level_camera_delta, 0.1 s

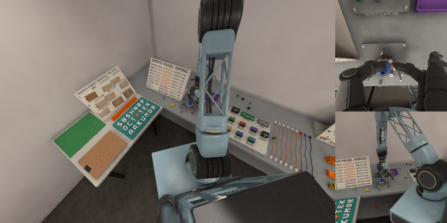R 243 802 659, 0 100 1, 79 0 -61, 19, tips 0 -24 159, 30 107 171, 0 18 161, -30 99 175. Base. Camera 872, 0 83 56, 100 0 0

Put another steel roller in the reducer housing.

R494478496500500500496t500503500i500511492m500500500r500517489 B500500500
